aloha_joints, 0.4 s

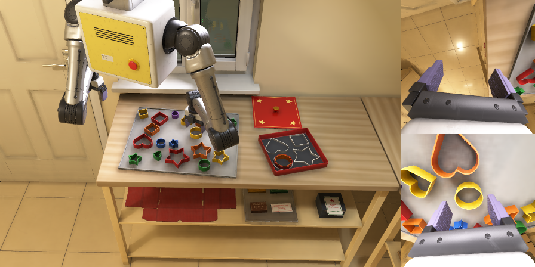R joints -20 30 -37 120 9 -86 52, 183 -182 61, 0 0 -100, -13 -99 0, 74. L joints -42 -9 25 138 10 -96 -23, 111 324 148, 0 0 -100, 0 -100 0, 94. Torso joints 653. Base. Camera -1067 -747 1319, 66 29 -69, 40 -92 0
[-0.729, -0.159, 0.436, 2.411, 0.176, -1.683, -0.410, 1.00, -0.353, 0.516, -0.638, 2.094, 0.165, -1.497, 0.899, 0.78, 0.653, 0.000, 0.000, 0.000]

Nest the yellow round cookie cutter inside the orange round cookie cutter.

[-0.729, -0.159, 0.436, 2.411, 0.177, -1.683, -0.410, 1.00, -0.353, 0.516, -0.638, 2.082, 0.166, -1.485, 0.897, 0.78, 0.653, 0.000, 0.000, 0.000]
